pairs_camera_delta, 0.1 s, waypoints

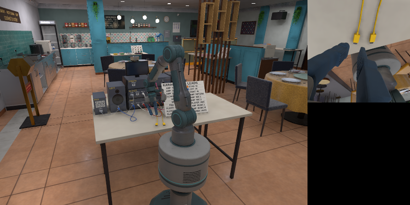R 15 89 1481, 20 98 6, 96 -18 -22, 24. Base. Camera 1511, -1 -93 -36

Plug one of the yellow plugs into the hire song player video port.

position x=+8 y=+27 z=+7 rotation rx=+0.2 ry=-0.8 rz=-0.1 | base forward=+0 left=+0 turn_left=+0.0
